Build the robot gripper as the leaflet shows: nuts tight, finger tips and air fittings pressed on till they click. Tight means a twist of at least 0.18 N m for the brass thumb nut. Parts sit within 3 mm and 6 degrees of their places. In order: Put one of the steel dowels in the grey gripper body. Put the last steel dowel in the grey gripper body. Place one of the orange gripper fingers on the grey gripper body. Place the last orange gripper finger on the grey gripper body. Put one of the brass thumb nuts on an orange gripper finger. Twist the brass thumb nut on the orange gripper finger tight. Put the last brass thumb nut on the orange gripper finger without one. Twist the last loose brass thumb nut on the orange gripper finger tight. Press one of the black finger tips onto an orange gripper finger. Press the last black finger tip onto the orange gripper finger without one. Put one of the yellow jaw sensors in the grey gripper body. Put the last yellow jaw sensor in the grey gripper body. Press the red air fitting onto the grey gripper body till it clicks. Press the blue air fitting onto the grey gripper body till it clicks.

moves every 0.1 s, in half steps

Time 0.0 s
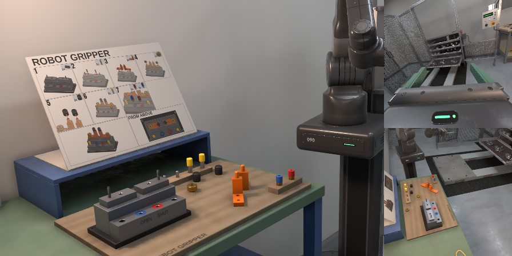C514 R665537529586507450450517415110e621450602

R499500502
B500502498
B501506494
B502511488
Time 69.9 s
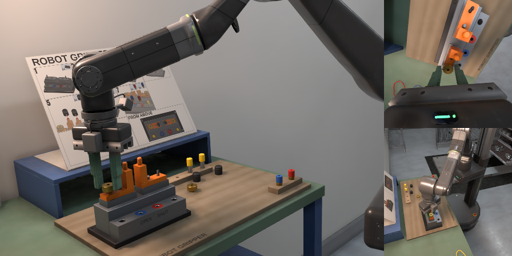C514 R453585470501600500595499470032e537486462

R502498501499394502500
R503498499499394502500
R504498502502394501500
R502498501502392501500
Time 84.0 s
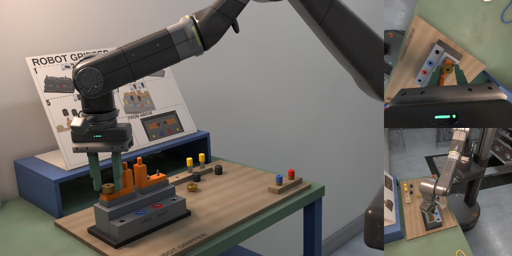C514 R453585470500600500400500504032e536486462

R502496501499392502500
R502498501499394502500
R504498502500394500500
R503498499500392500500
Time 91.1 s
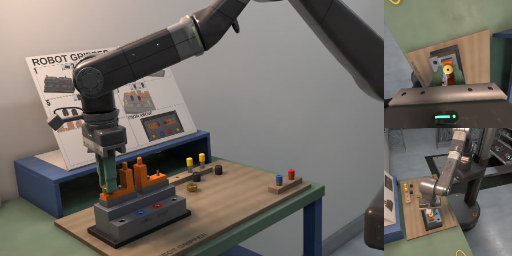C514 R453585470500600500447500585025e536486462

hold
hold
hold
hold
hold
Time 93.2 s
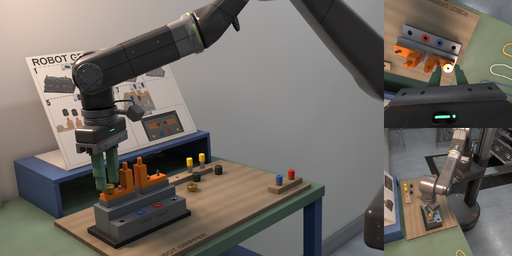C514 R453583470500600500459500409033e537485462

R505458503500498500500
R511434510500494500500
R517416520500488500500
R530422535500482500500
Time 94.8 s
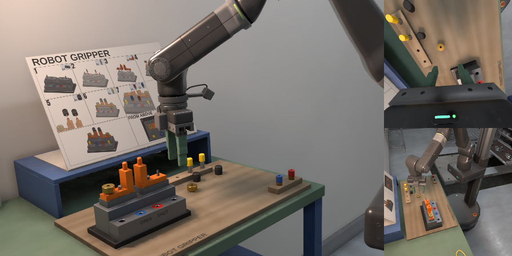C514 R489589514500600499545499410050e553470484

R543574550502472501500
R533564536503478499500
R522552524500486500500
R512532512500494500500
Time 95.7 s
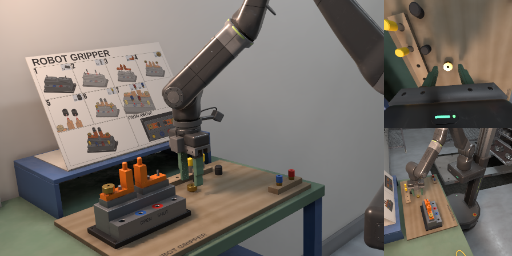C514 R495604521500600500557500418050e548476490

hold
hold
hold
R503508499500496500500
R504516502500492500500
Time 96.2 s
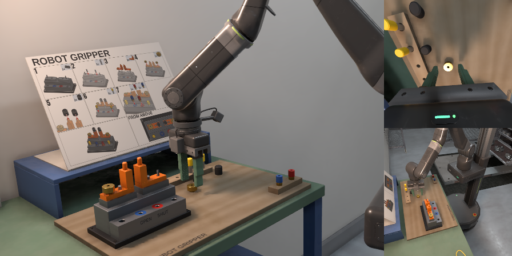C514 R495605521500600500558500419050e547476490

R504516502
R502510501
hold
R503500499
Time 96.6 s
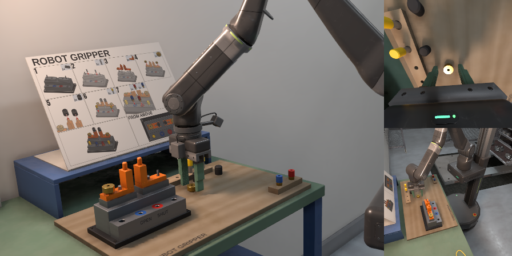C514 R495608521501600500560500420050e546478491

R503498499499500502460
R502498501500500500460
R502498501500500500460
hold
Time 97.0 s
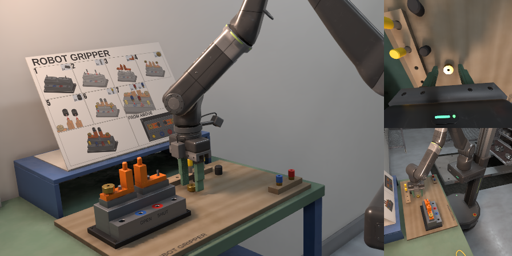C514 R495608521500600500560500420050e546478491

hold
R503498499500500500465
hold
hold
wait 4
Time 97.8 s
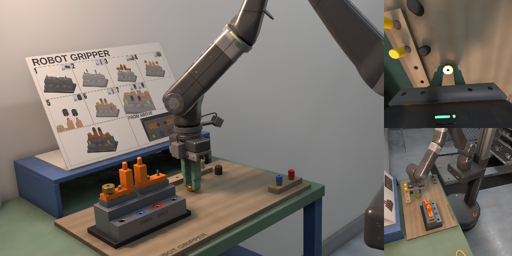C514 R495608521500600500560500420024e546478491

R500484496500496500500
R495466488500492500500
R485448475502482501500
R479436461500472500500
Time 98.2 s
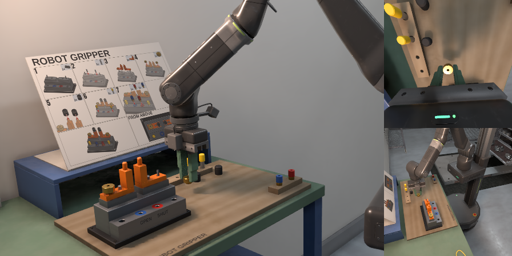C514 R492599517500600500568500427024e549474488

R474434452500468500500
R473438451500466500500
R473442451500464500500
R471444450499464502500
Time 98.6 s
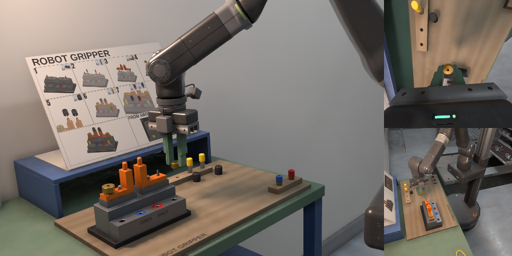C514 R486586506500600501585500448024e553470481

R472452448498464499500
R473456451498466499500
R474466454500466500500
R477478456499468502500
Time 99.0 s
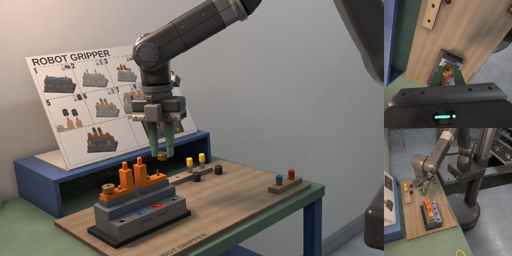C514 R479577496500600500596500472024e555468475

R483496467499476502500
R490508480500486500500
R496512489500494500500
R502506496
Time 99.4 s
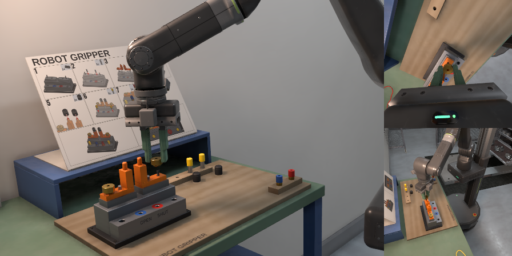C514 R477579491500600500598500481024e552470473

R504502500
R502500501
hold
hold
hold
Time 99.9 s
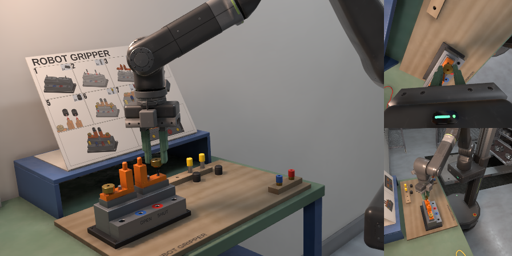C514 R477580491500600500598500481024e552470473

R504502502
R503504504500498500500
R503506504
R504506502
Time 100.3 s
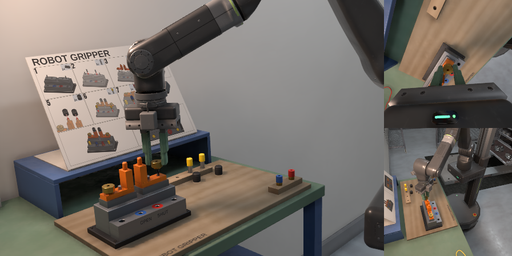C514 R477581492500600500598500482024e552470473

R504506502
R502506501
R502508501
R502510501
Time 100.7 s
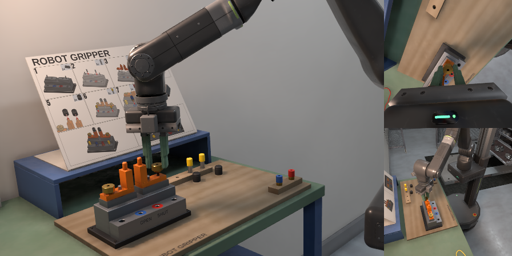C514 R477583492500600500598500482024e551471473

R502510501
R502504501
R502500501
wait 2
R502500501500544500500
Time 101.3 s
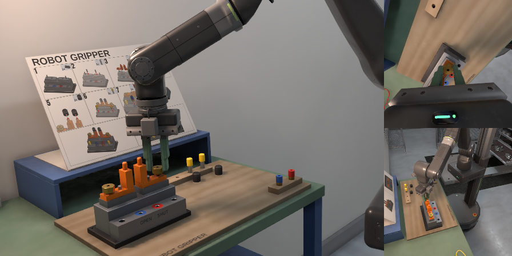C514 R477584492500600500598500482024e550472473

R502500501500588500500
R502500501500602500500
R502500501502602501500
R502500501502602501500
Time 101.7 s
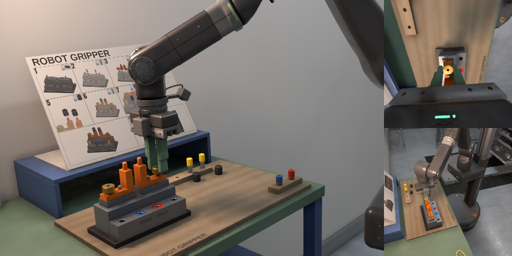C514 R477584492500600500563500422024e550472473

R502500501500602500500
R502500501499604502500
R502500501501604503500
R500500500500602500500
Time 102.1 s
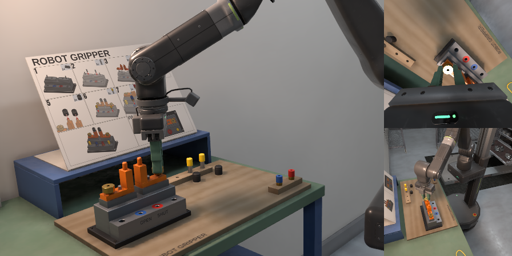C514 R477584491500600500489500401024e550471473

R500500500500602500500
R500500500500604500500
R500500500500604500500
R500500500502602501500
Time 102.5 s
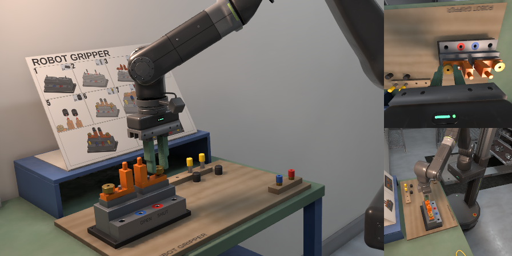C514 R477584491501600500422500437024e550472473

R500500500502602501500
R500500500500602500500
R499500502500602500500
R499500502500602500500
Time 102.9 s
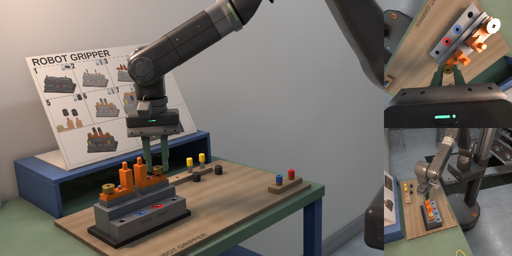C514 R477584491500600500400500510024e550472473

R499500502502604501500
R499500502502604501500
R499500502500602500500
R499500502499602502500
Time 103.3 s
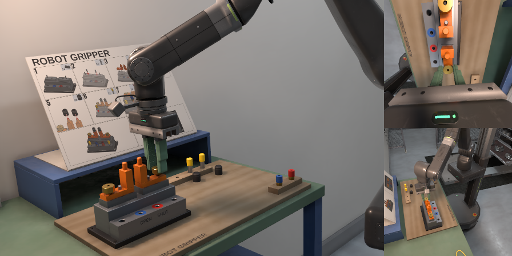C514 R477584491501600500436500577024e550472473

R501500503502596501500
R501500503500560500500
hold
hold
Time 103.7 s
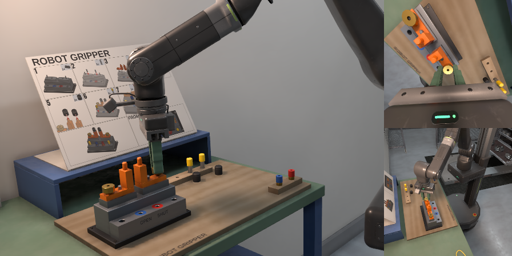C514 R477584491501600500477500597024e550472473

hold
R499500502502500501514
R499500502502500501508
R501500503499500502500
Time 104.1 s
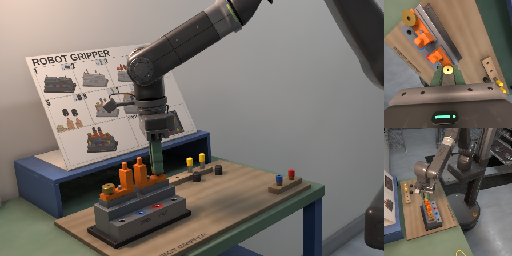C514 R477584491501600500477500597024e550472473

hold
hold
hold
R503498499502476501500
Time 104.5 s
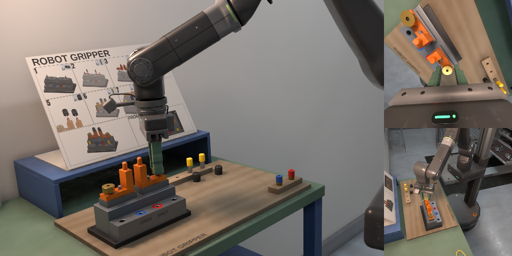C514 R476585492500600500475500597032e550472473

R505498498500432500500
R504498500500402500500
R504496502500394500500
R503496499500394500500
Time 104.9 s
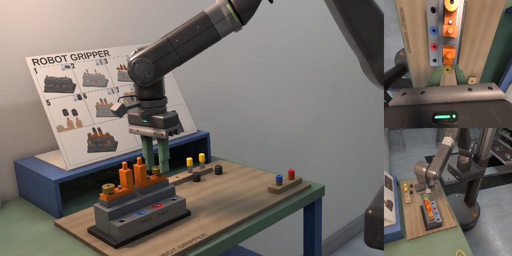C514 R477584492500600500417500555032e550472473

R503498499499394502500
R504498502500394500500
R504498502500392500500
R502498501500392500500
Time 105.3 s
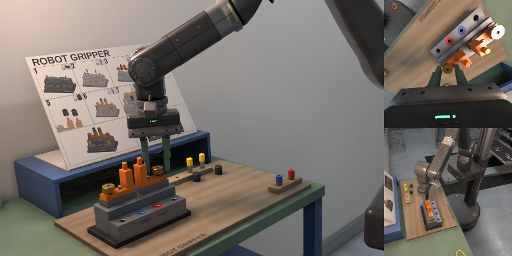C514 R477585491500600500403500476032e550472473

R502498501500394500500
R503498499500394500500
R503498499500394500500
R502498501500392500500
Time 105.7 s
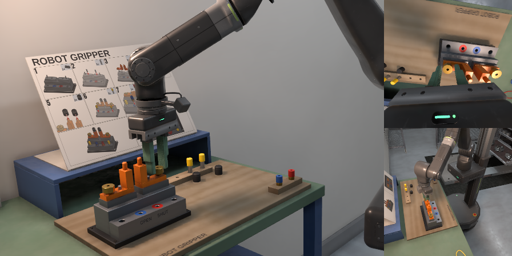C514 R477584491500600500451500413032e550472473

R504498502500392500500
R504498502500394500500
R502498501500394500500
R503498499500394500500
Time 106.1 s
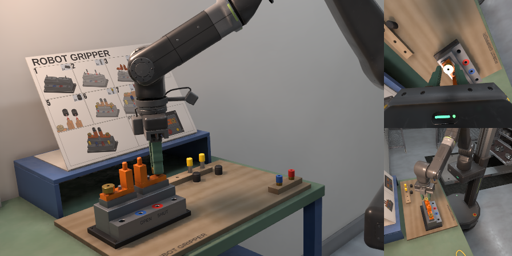C514 R477584492500600500530500405032e550472473

R503498499500394500500
R502496501500392500500
R502498501500392500500
R504498502500394500500
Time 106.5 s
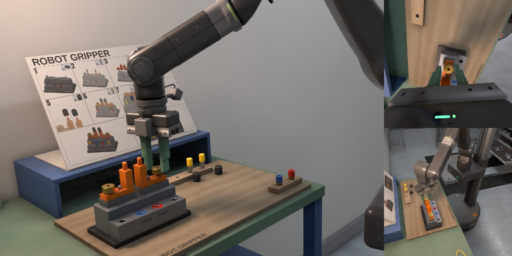C514 R477584491500600500591500458032e550472473

R504498500500394500500
R504498500499392502500
R502498501499392502500
R502498501500394500500
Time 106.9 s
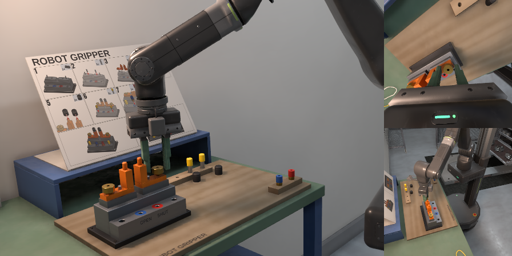C514 R477584492500600500593500538032e550472473

R502498501500394500500
R502498501500394500500
R504498502499394502500
R503498499499418502500
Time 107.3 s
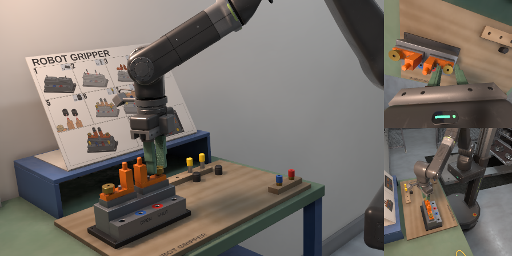C514 R477584492500600500538500592032e550472473

R503498499500460500500
hold
hold
R504498502500502500468
hold
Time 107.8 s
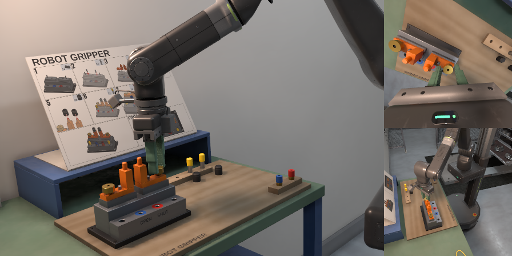C514 R477584491501600500529500596032e550472473

hold
hold
hold
hold
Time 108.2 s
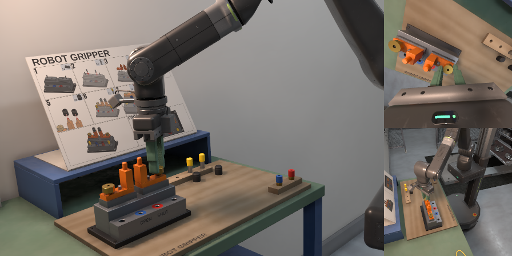C514 R477584491501600500529500596024e550472473

R502498501501524503500
R502498501502568501500
R502498501500596500500
R502498501500606500500
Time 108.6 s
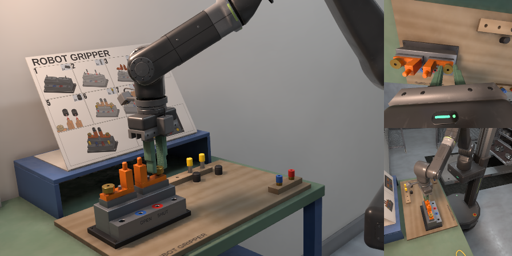C514 R477584491500600500567500574024e550472473

R502498501500608500500
R502498501500606500500
R502498501500606500500
R502498501500608500500
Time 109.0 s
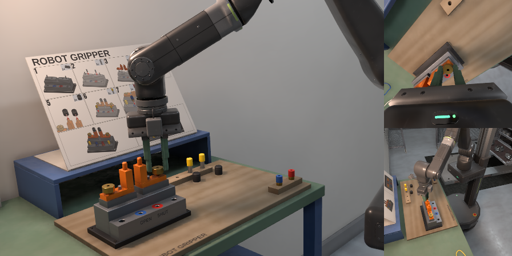C514 R477584492500600500600500501024e550472473

R500498500500608500500
R500498500500606500500
R500498500500606500500
R500498500500608500500
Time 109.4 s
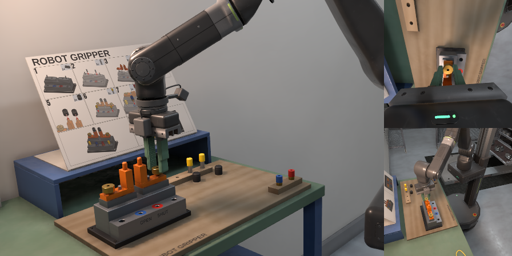C514 R477584491500600500569500427024e550472473

R500498500500608500500
R500498500500606500500
R500498500500606500500
R499498502500606500500
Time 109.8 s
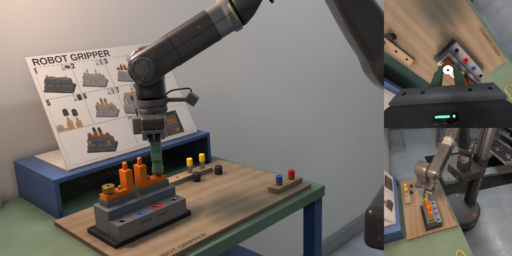C514 R477584491501600500493500400024e550472473

R499498502502608501500
R499498502502608501500
R499498502502606501500
R499498502502606501500
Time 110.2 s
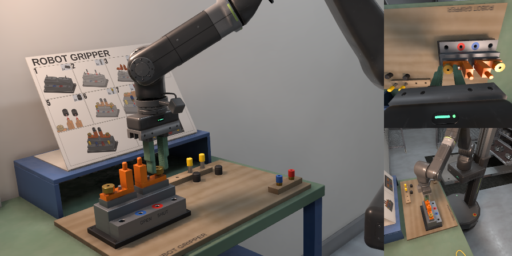C514 R477584491501600500422500437024e550472473

R501498503502608501500
R501498503502608501500
R501498503502606501500
R501498503502606501500
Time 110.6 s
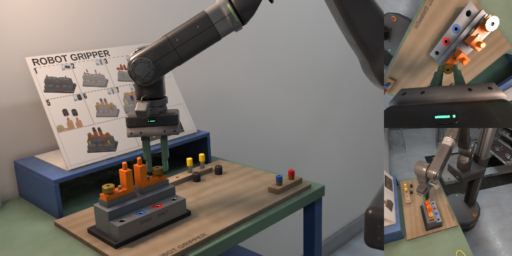C514 R477584491500600500401500514024e550472473

R501498503500608500500
R501498503500608500500
R501498503502606501500
R503498504502606501500
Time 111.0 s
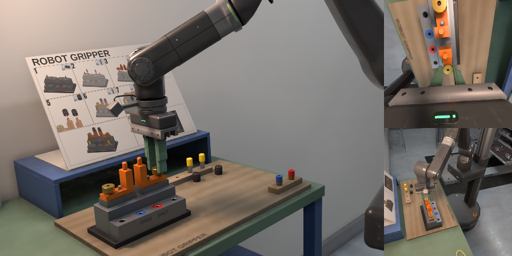C514 R477584491500600500443500582024e550472473

R504498502500582500500
R504498502500540500500
hold
hold
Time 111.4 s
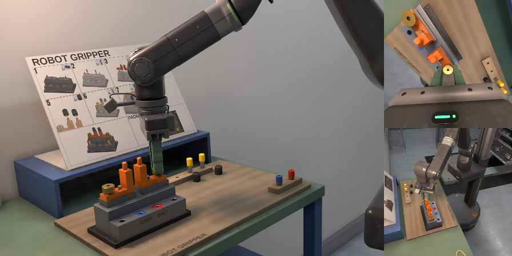C514 R477584491500600500478500597024e550472473

R504498502502500501515
R504498502502500501508
hold
hold
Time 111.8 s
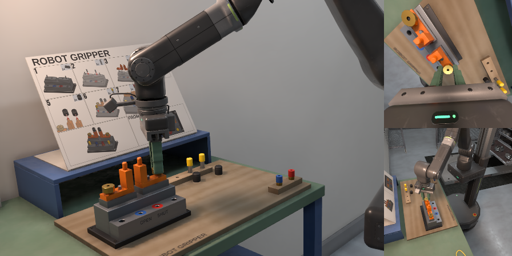C514 R477584491500600500478500597028e550472473

hold
hold
R503498499500492500500
R502498501500454500500
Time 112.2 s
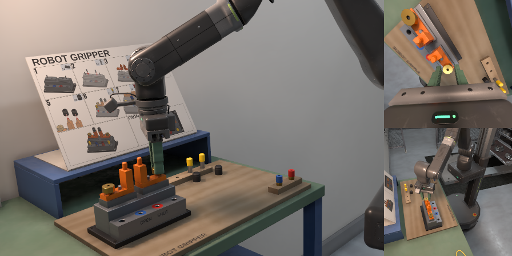C514 R477584491500600500475500597032e550472473

R502498501500414500500
R502498501500396500500
R503498499500392500500
R503498499500392500500
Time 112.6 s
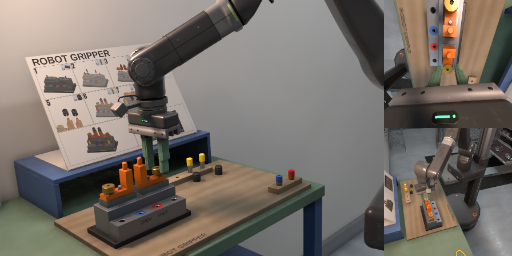C514 R477584491500600500417500555032e550472473

R502498501500394500500
R504498502500394500500
R504498502498394499500
R502498501498394499500
